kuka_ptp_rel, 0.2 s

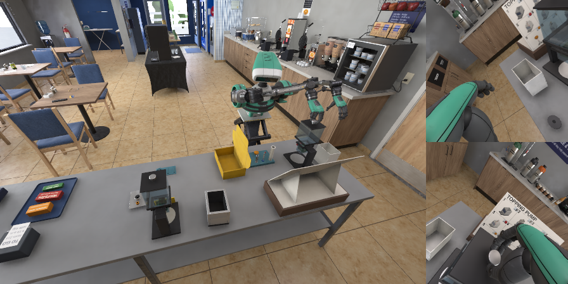R joints 120 -3 -83 62 75 -86 61, 563 132 360, 1 3 -100, 100 8 1, 22, tips 16 28 125, 25 65 126, 7 64 125, -10 43 56, -22 42 51. L joints 72 103 -42 117 94 -72 19, 428 423 295, 0 0 -100, -100 0 0, 96, tips 15 22 118, 21 -114 119, 4 -115 120, -13 -116 116, -28 -113 96. Torso joints 228. Base. Camera 1391 -719 963, -77 17 -61, 22 98 -1

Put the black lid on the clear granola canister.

R: PTP_REL {A1 0.32, A2 0.20, A3 -0.34, A4 -0.11, A5 0.46, A6 0.23, A7 -0.21}
R: GRIP(7.5)
L: PTP_REL {A1 0.04, A2 -0.02, A3 0.09, A4 -0.01, A5 0.02, A6 -0.10, A7 0.01}
